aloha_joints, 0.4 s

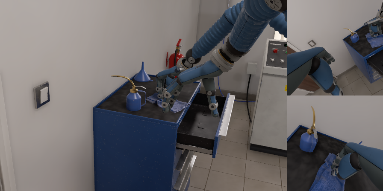R joints 126 11 -16 84 -19 -2 30, 822 -557 171, 3 -2 -100, 89 -46 3, 0, tips 27 63 198, 38 86 201, 7 84 200, -22 81 194. L joints 137 2 58 108 90 58 -77, 592 -99 339, 0 0 -100, -100 0 0, 154, tips 26 17 196, 37 -167 198, 7 -168 200, -22 -169 194. Torso joints 334. Camera 411 1042 840, 30 -88 -37, -94 -33 4
[2.388, 0.040, 1.020, 1.880, 1.573, 1.004, -1.349, 1.00, 0.026, 0.017, 0.196, 0.037, -0.167, 0.198, 0.007, -0.168, 0.200, -0.022, -0.169, 0.194, 2.197, 0.194, -0.276, 1.471, -0.332, -0.041, 0.528, 0.00, 0.027, 0.063, 0.198, 0.038, 0.086, 0.201, 0.007, 0.084, 0.200, -0.022, 0.081, 0.194, 0.334]

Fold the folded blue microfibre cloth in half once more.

[2.390, 0.042, 1.021, 1.884, 1.572, 1.004, -1.347, 1.00, 0.026, 0.017, 0.196, 0.037, -0.167, 0.198, 0.007, -0.168, 0.200, -0.022, -0.169, 0.194, 2.266, 0.197, -0.272, 1.488, -0.339, -0.092, 0.511, 0.00, 0.031, 0.098, 0.185, 0.036, 0.065, 0.192, 0.008, 0.075, 0.195, -0.022, 0.081, 0.194, 0.334]
